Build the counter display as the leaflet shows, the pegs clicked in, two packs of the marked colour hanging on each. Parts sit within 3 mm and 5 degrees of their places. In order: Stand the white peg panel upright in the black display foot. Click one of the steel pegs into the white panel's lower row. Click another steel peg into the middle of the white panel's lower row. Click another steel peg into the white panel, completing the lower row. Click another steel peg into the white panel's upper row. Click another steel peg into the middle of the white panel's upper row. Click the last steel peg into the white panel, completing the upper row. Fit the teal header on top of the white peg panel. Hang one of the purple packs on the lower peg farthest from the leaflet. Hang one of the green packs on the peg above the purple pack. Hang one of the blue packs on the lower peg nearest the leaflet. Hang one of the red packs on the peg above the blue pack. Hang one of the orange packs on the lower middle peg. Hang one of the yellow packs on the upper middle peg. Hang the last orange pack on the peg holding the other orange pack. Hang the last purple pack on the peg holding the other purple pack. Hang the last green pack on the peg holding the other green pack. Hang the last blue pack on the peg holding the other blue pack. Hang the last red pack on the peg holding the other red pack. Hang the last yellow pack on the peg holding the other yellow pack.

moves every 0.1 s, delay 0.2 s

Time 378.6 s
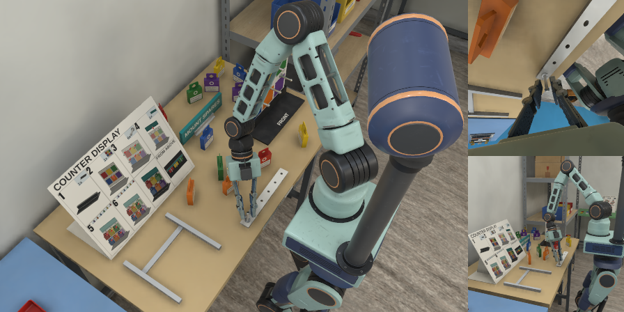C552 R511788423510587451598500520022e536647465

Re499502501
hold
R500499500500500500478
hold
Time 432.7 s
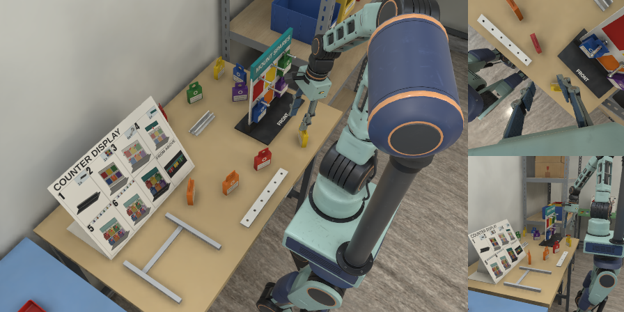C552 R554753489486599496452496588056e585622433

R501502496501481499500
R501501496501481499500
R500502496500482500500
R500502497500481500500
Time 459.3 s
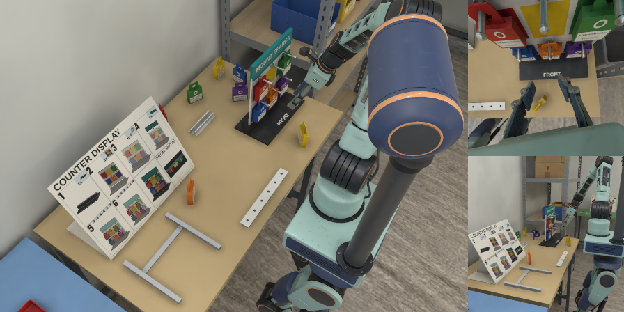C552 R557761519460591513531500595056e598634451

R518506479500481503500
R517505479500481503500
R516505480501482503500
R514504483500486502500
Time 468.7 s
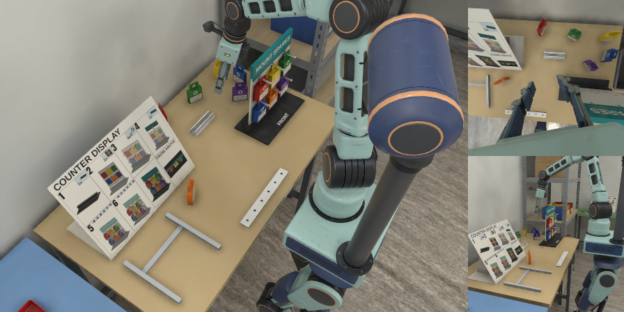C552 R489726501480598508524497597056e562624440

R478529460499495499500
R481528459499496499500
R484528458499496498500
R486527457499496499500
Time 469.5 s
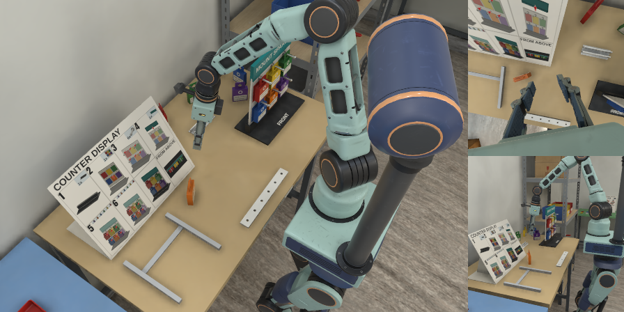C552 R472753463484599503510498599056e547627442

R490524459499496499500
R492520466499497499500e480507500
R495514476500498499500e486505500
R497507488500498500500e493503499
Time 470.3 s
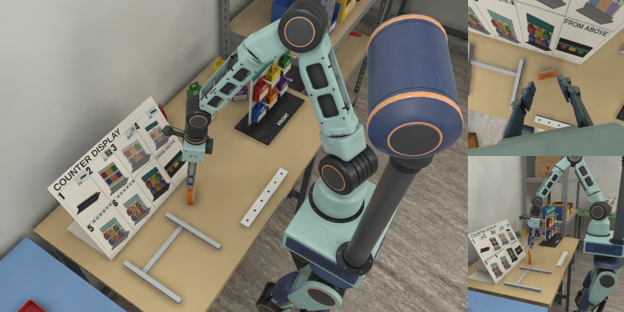C552 R467765442486599502503499600056e535630440

R498518501
R498521501
R499519501
R499517500
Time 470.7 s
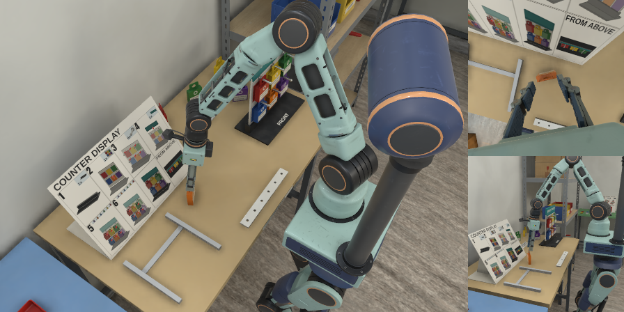C552 R467770443486599501503499600056e533632441

R499514500
R500508500
hold
hold
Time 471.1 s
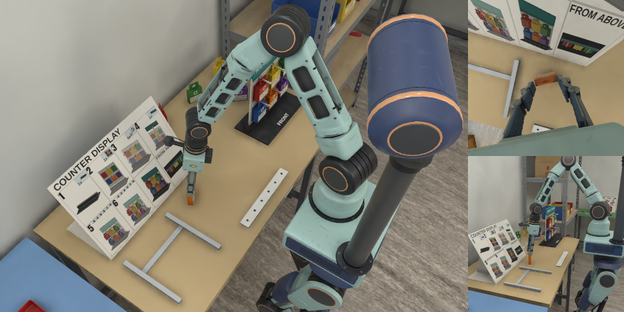C552 R466777443486599501503499600056e527636443

R500500500500500500478
hold
hold
hold
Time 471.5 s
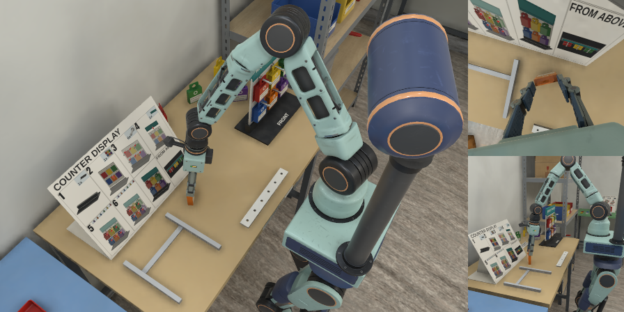C552 R467777443486599501503499600050e527636443

hold
hold
R500500500500500500492
hold
hold
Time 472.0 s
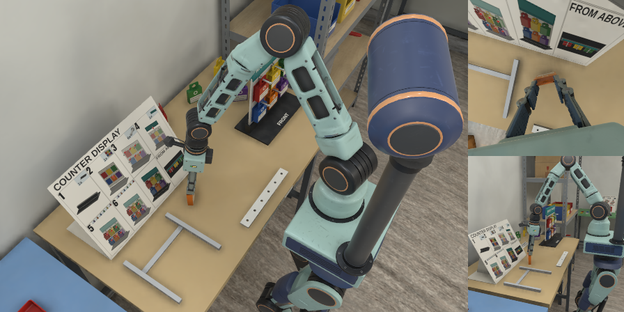C552 R467777443486599501503499600039e527636443

hold
hold
R508490506500502499500
R519482514500505498500
R532485524499507498500
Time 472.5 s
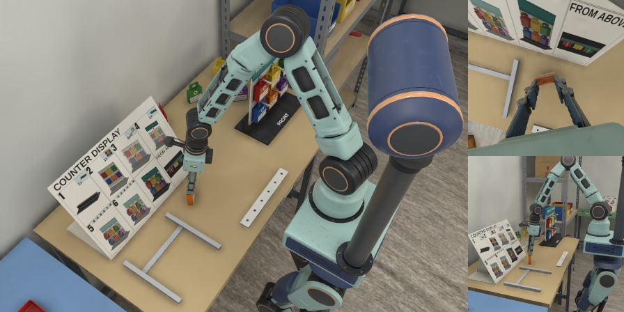C552 R468776444487599502505499600039e528635442

R541494531499509497500
R544498535499510496500
R544498536500510496500
R544496536500510497500
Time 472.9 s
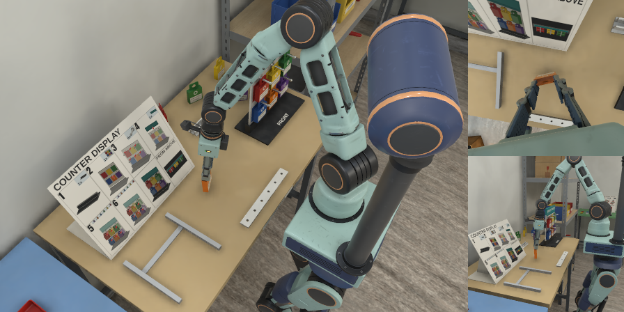C552 R484771456491600502517500599039e540631445

R542494537500509498500
R541493538500509498500
R540492539500509499500e527497507
R539492539500508499500e527498507
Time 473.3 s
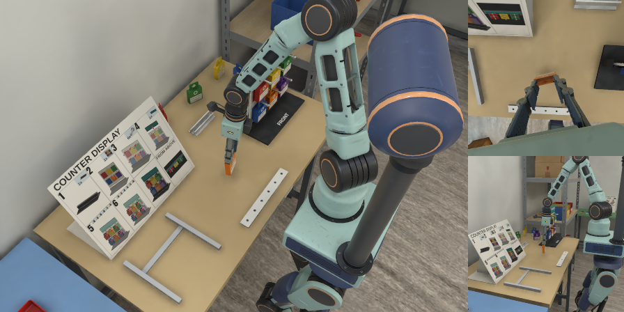C552 R502769472494600503531500595039e552628447

R540492541500508500500
R538493540501507500500
R538493541501507500500
R538494540501506501500
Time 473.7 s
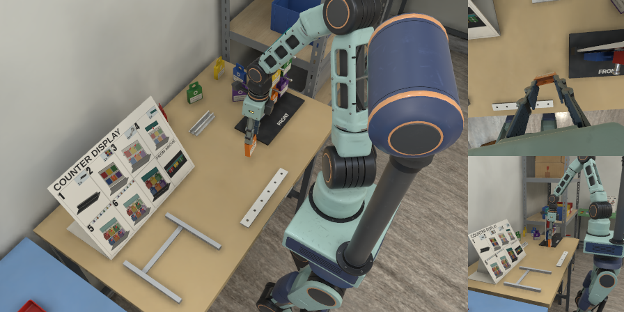C552 R519766490494600503542500591039e563628449

R539496541502506501500
R539497541502506502500
R538497541502505502500
R537498541502505502500
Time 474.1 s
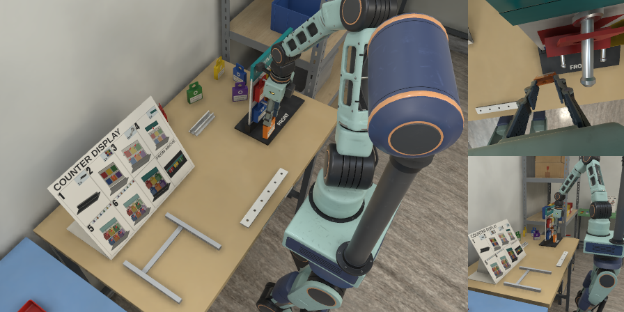C552 R536764507492600505550500587039e573630453

R533499539502504502500
R522500533502504501500
R511501525
R503500514501501500500
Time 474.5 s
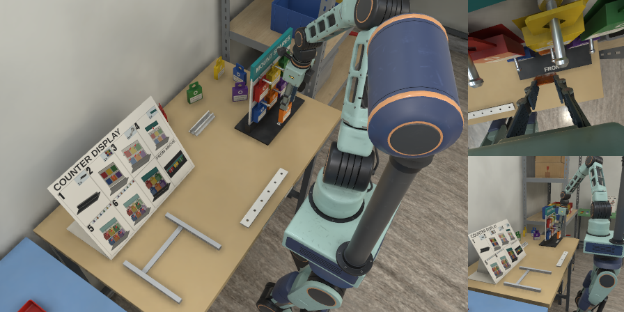C552 R549763522489599507555500584039e580633458

R500500505
R500500500
hold
hold
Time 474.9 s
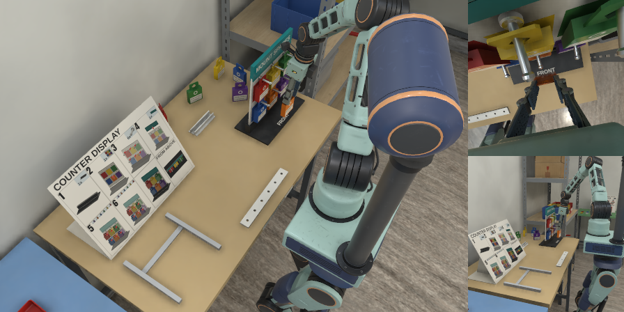C552 R551763528489599508556499583039e582636461

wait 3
R491499506e500504504
R483498512
R482499513500500500500
R484499511
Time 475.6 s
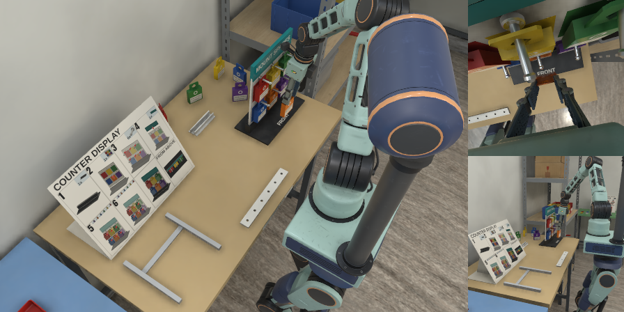C552 R548763529489599508556499583039e581638462

R487501509
R490502507501500500500
hold
hold
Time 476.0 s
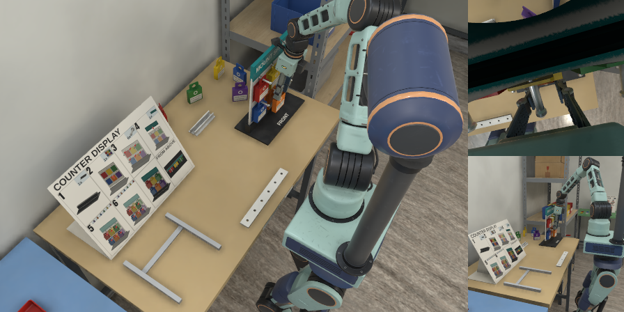C552 R541763534489599508556499583039e578640466

R500500500
hold
hold
hold
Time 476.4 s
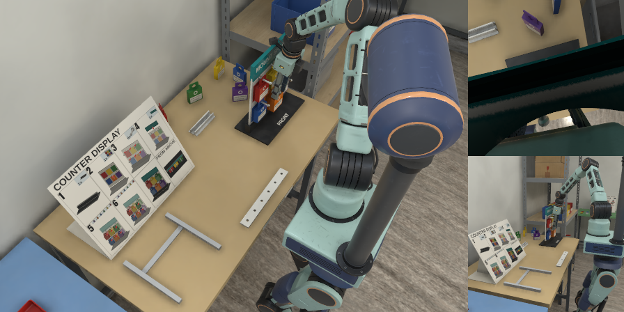C552 R541763534489599509556499583039e578640466

R500500500500500500515
R500500500500500500513
hold
hold
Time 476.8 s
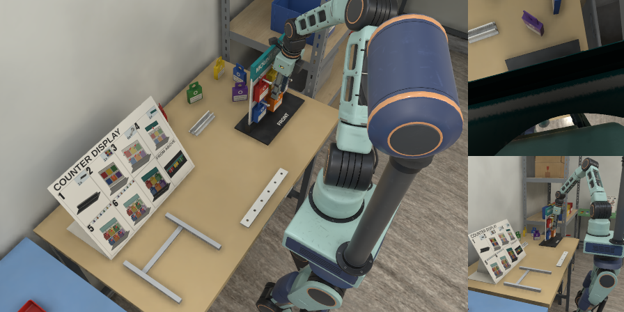C552 R541763534489599509556499583045e577640466

hold
hold
R510492493
R519481486500501500500
R516465487500503500500
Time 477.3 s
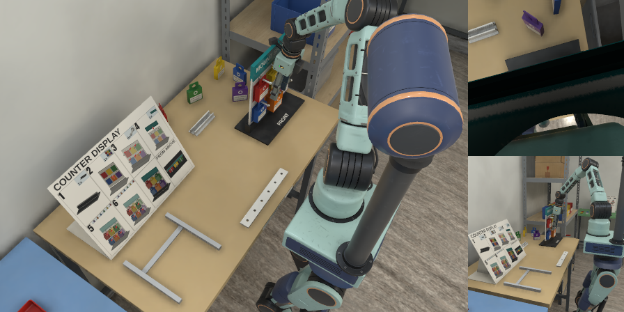C552 R541763534489599509556499583052e578639464

R506455493499504499500
R498449499498505499500
R495447501498506499504
R494446502499506499500
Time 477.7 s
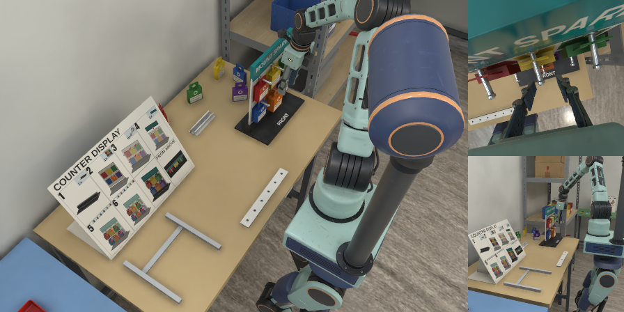C552 R546747530490599509560498580052e578630452

R493446502499505499500
R492446502498505499500
R492446503498506499500
R489447505499507499500e496498498
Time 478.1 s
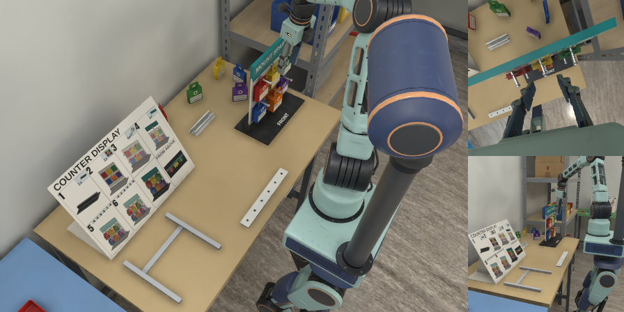C552 R544723530492599509567499575056e574626444

R485448508499508499500
R478455512499509499500
R469462517499510500500
R460474522500512500500
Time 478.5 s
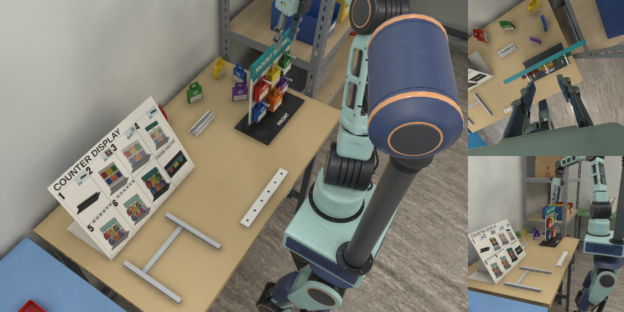C552 R539700532495600508574498567056e572626446

R456488526500512500500
R453502528500512500500
R454514528501512501500
R459525526502511501500
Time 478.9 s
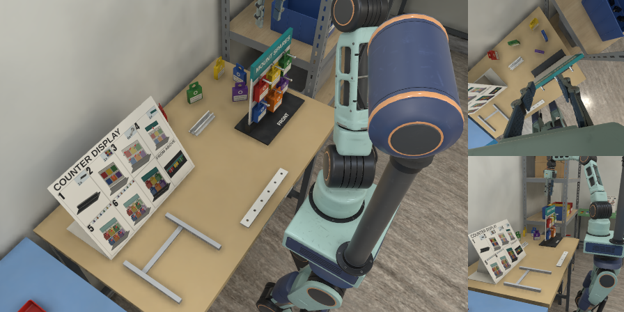C552 R524691540496600509583499555056e565632456

R465534523503511501500
R474544518504510501500
R483551513504509502500e498507506
R493554508504508502500e504502503
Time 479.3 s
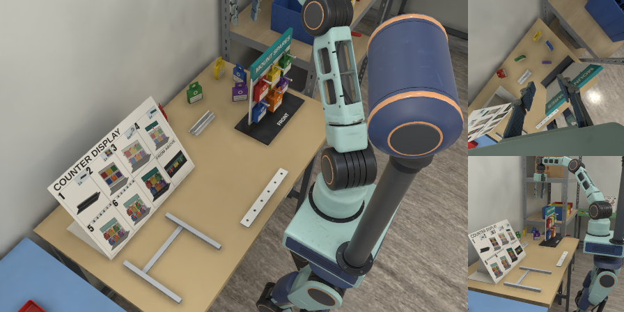C552 R505702552497599511592499538056e551645469

R499555506504507502500e505499501
R502555503504506501500e505499500
R505556501504505501500
R506556500504504502500
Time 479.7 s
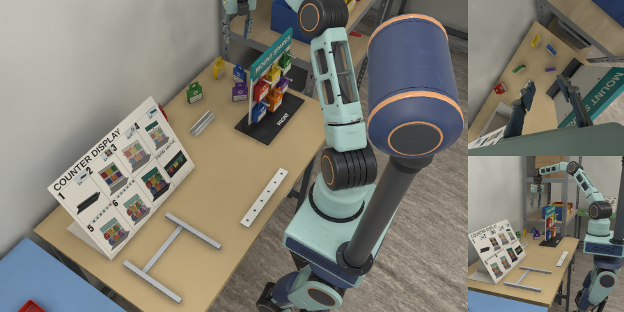C552 R502725555497599517596499527056e552646471

R506554500504505502500
R506552500504505501500
R505550500503504501500
R505541500502503501500
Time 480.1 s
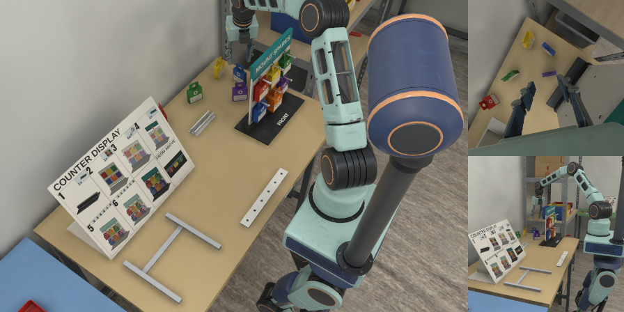C552 R505749556496597523598499520056e552648473

R504529500502503501500
R502514499
R500504499
hold
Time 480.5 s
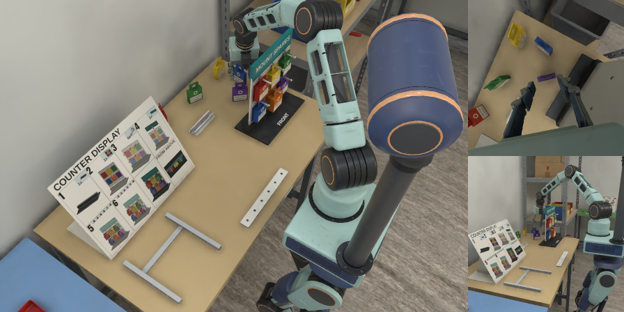C552 R507765556496597526599500515056e550652475

hold
R499508502
R499517503500499499500
R499521502e499512508
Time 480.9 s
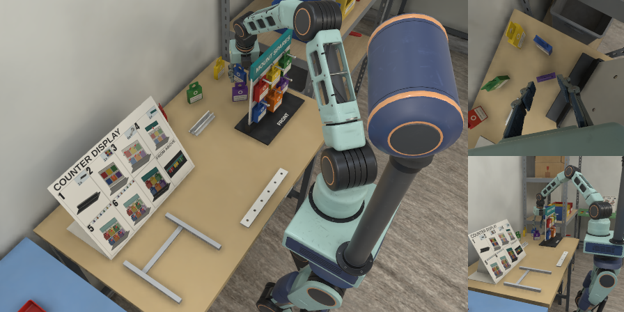C552 R507765556496596526599500515056e550652475

R499518502e500510507
R500515502
R499512502
R500508501
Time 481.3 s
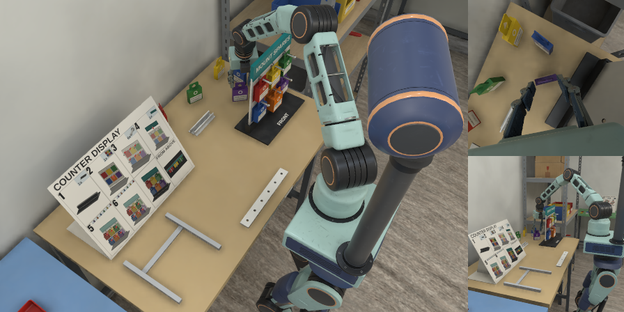C552 R506773557497597526599499516056e549657478

hold
hold
R500500499501499500478
R500500500
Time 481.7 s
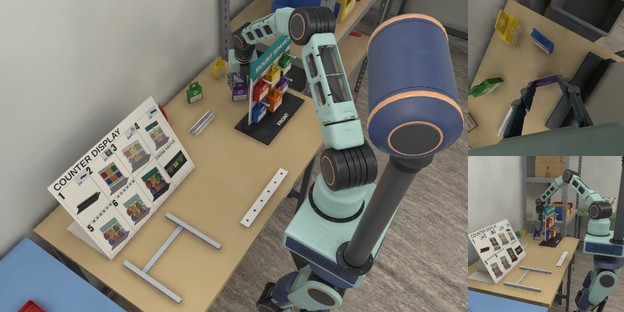C552 R506776557497597526599499516056e548659480

R500499500500500500500
hold
hold
hold
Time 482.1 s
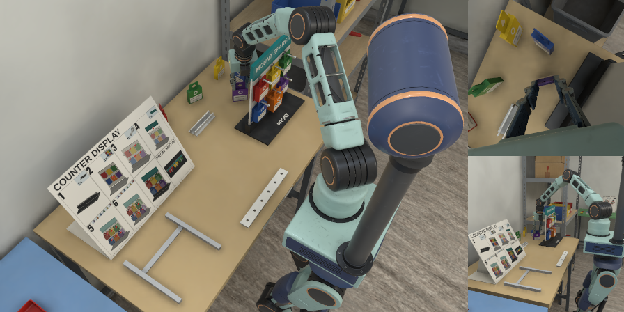C552 R506776557496596526599499517039e548658479

R500500500500500500492
hold
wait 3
R499485499
R498469498
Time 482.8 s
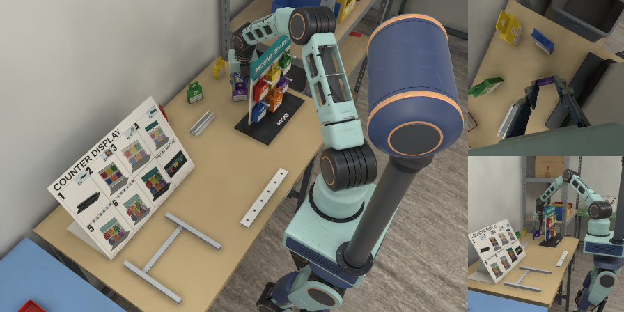C552 R506776557496596526599499517039e548658479

R497456495499499500500
R495450494499498500500
R494447494499498500500
R493447493498498500500
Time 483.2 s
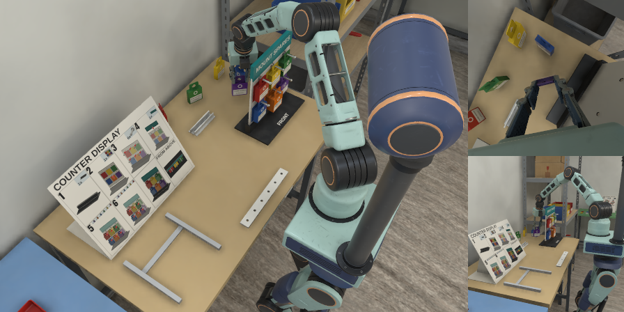C552 R505762556496596526598499518039e551650473

R493447493
R494447493499498499500
R493448492499498499500e505488488
R493448493499498500500e504490490
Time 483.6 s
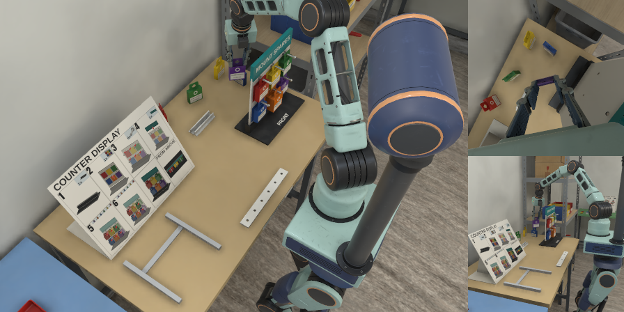C552 R503739553495597525598499520039e552642466

R494447494499498500500
R494448493499498500500
R495448492499498500500
R498448492499497500500
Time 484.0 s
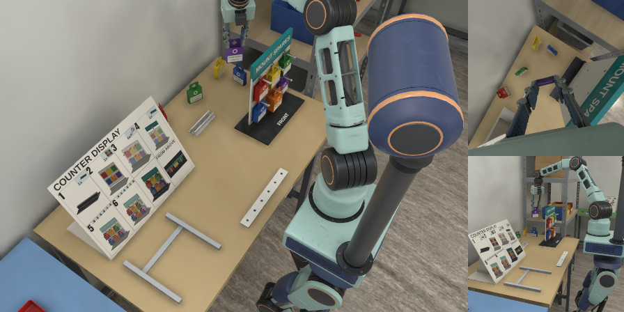C552 R500715549495597523597499524039e553637461

R507450491499496499500
R517455489498495499500
R531465489499494500500
R543479488499493500500
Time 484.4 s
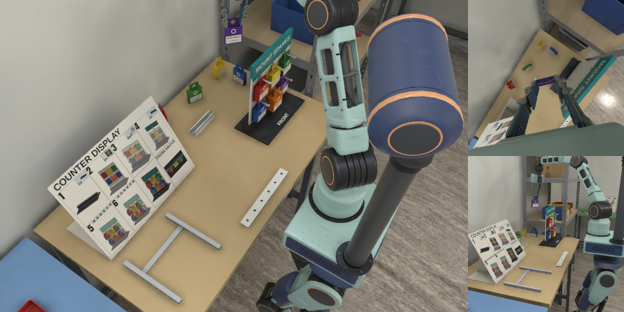C552 R501693545494597522596499529039e554634457

R549492488499492500500
R551502490499492500500
R551509491499493499500
R552513492500493499500e521490480
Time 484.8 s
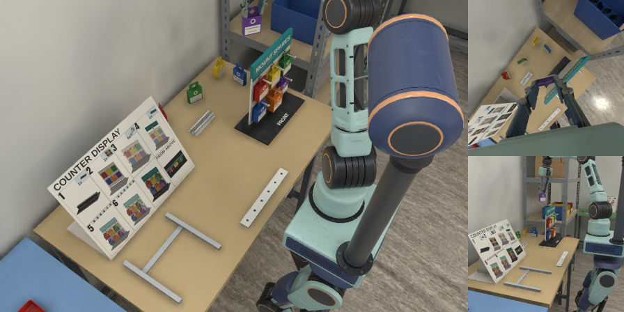C552 R520686540492598520592500539039e565626447

R549517492500492499500
R547522493500492500500
R544528495500491500500
R540534497500491500500
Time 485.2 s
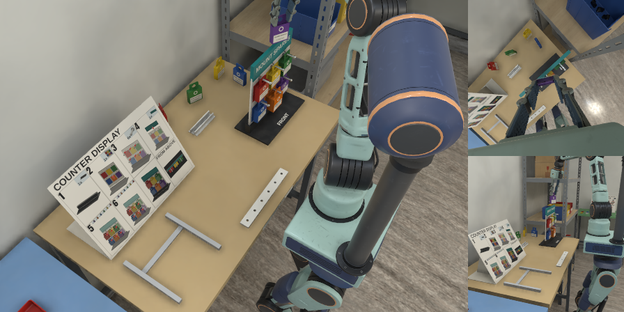C552 R539691537490598519587499548039e572623440

R533541500500491500500
R525546502500490500500
R518549503501491500500
R512551504501491500500
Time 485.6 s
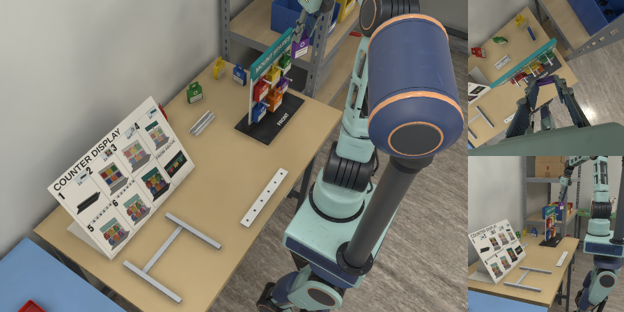C552 R558709536487598517579500562039e578624440

R507552505501491501500
R504552507501492501500e516515524
R504552507502492501500
R504552507502492500500
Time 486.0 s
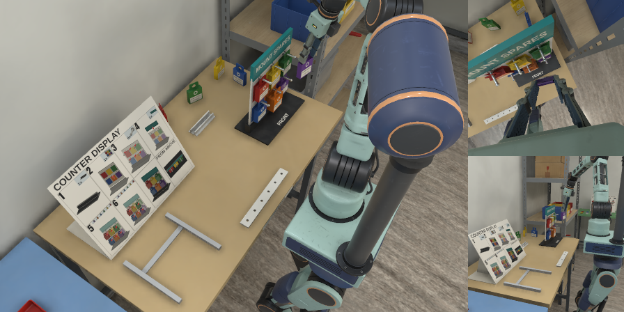C552 R562731538483597516569500572039e584629449

R502551507501492500500
R500547507501493501500
R497537508501495501500
R495524508501497500500
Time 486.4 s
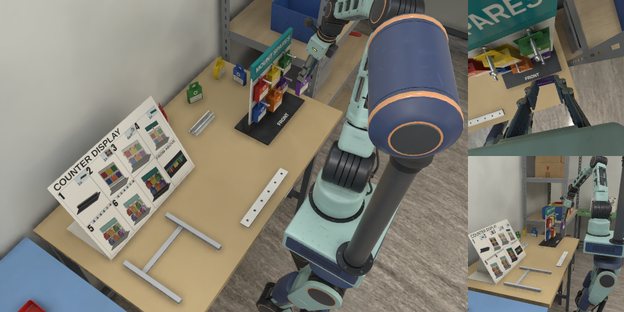C552 R564754541480597515560500580039e590638461

R495511505
hold
hold
R500500500500499500500
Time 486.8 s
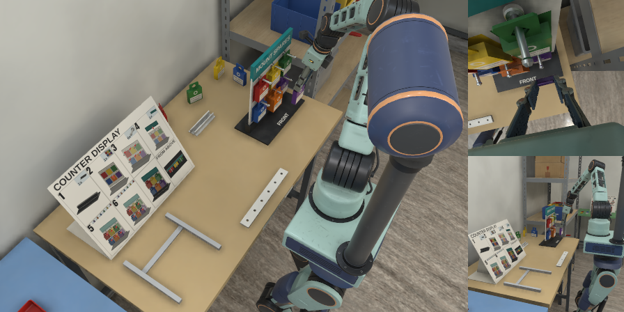C552 R562763544479597515557500582039e590642465

hold
R500500500500500500500
hold
hold
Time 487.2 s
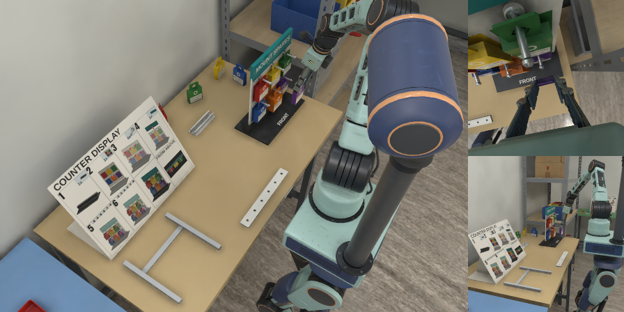C552 R562763544479597514556500583039e590642466

hold
hold
R491499506
R483498512
R481499513
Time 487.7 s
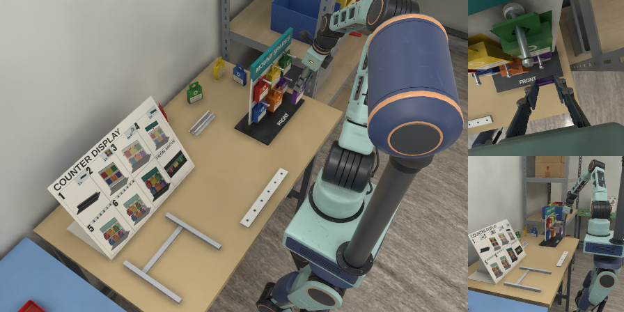C552 R562763544479597515556500583039e590643466

R484499511501500500500
R488500509
R491502507
R495502504
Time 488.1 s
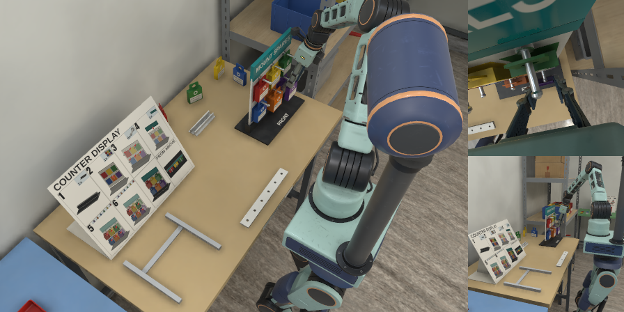C552 R555762549479597515556499583039e586644469

hold
hold
hold
R500500500500500500514
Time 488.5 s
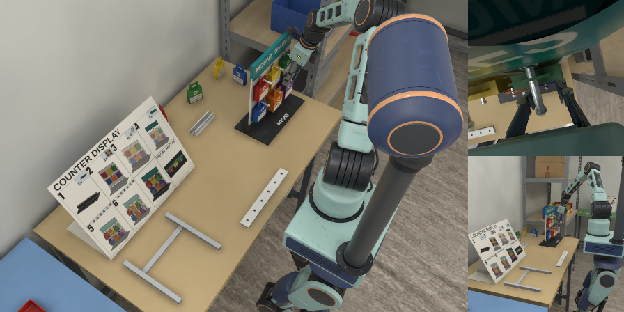C552 R552763551479597515556499583039e585645470

R500500500500500500513
hold
hold
hold
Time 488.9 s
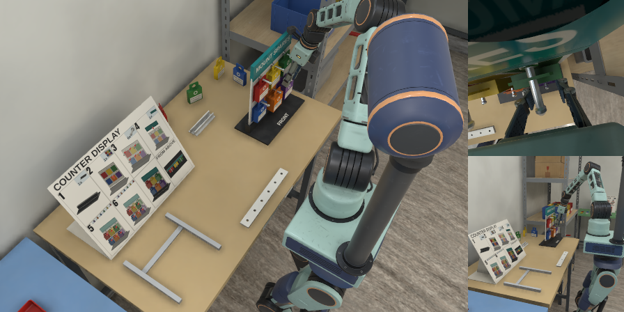C552 R552763551479597515556499583052e585645470

hold
R510491493
R519480487
R517464488500502500500
R507454493499503500500
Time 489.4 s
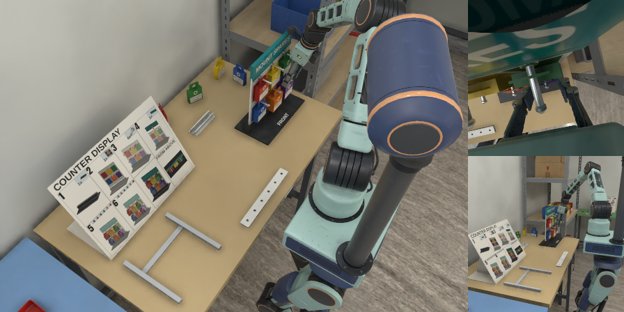C552 R555760549479597515556499583052e587642466

R500447499499504499500
R497445501499504499504
R495444502499504499500e493487484
R495445502499504500500
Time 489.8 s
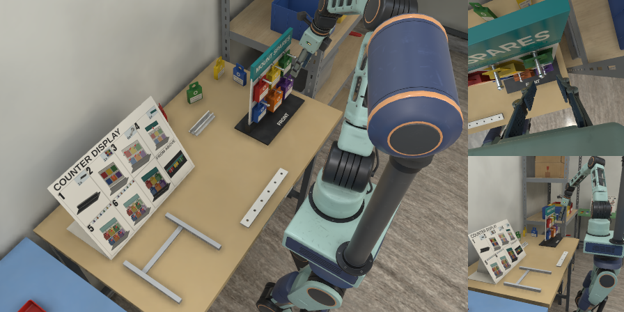C552 R558740546481597516560498580052e584633456

R494444502499504500500
R491446501499504500500
R486448499499505500500
R481450495500506500500
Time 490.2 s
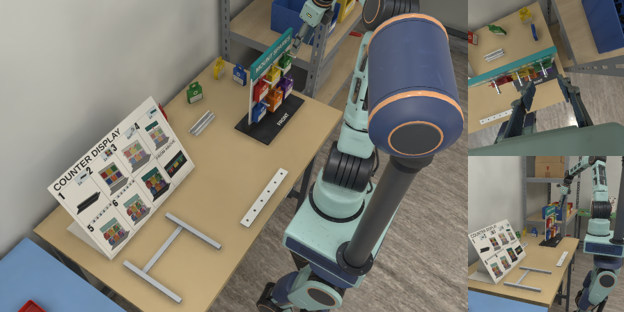C552 R556715547482597517565499576056e581629450

R471456490500506500500
R462465486500506500500
R455480483500506501500
R450494482501506502500
